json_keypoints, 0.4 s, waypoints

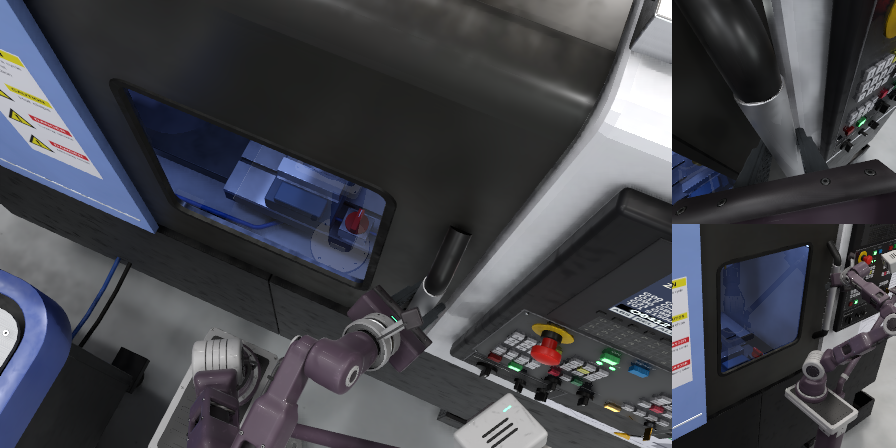R 314 -278 477, 70 -32 -64, -42 -91 0, 35. Camera 9 -217 1447, 35 11 -93, 40 -91 4
{"arm": {"points": [230.8, -239.4, 553.9, 326.0, -253.3, 477.1, 303.0, -302.9, 477.1]}}

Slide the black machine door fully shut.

{"arm": {"points": [229.5, -239.3, 555.0, 329.4, -242.8, 478.1, 296.8, -313.3, 478.1]}}
